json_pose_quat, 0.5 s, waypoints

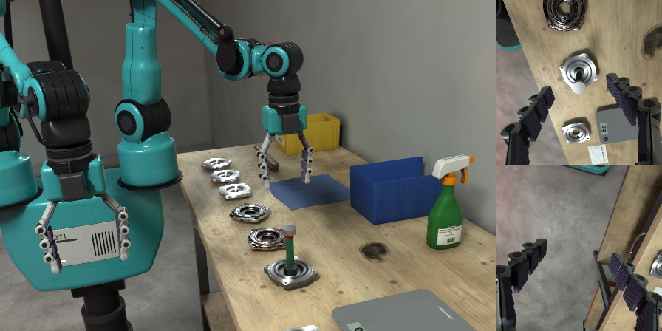R 541 55 220, 1 1 -100, -2 100 1, 91. L 332 456 220, 0 0 -100, 0 100 0, 80. Camera 1239 141 581, -92 23 -32, 26 96 -5
{"right": {"position": [0.541, 0.055, 0.220], "rotation": [0.004, -0.009, 1.000, 0.004], "gripper": 0.091}, "left": {"position": [0.332, 0.456, 0.220], "rotation": [0.001, 0.000, -1.000, 0.001], "gripper": 0.080}}

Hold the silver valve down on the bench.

{"right": {"position": [0.501, 0.124, 0.196], "rotation": [0.078, -0.152, 0.982, 0.074], "gripper": 0.052}, "left": {"position": [0.343, 0.453, 0.211], "gripper": 0.052}}
